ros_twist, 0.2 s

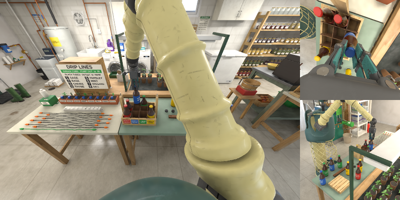R 829 -246 1084, 0 0 -100, 88 -47 0, 26. Base. Camera 128 -38 1515, 70 -34 -62, -44 -90 0

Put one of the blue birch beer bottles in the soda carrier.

twist: {linear: {x: 0.001, y: 0.000, z: -0.047}, angular: {x: 0.00, y: 0.00, z: 0.00}}
gripper: {position: 0.000}
cmd_vel: {linear: {x: 0.000, y: 0.000}, angular: {z: 0.00}}
